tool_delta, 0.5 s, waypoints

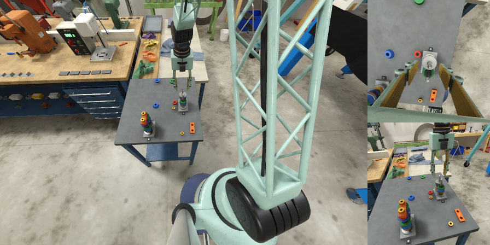R -10 606 650, 0 100 1, 100 0 5, 67. Camera 794, 0 86 51, 100 0 0

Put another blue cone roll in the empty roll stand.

R497411465500499500500
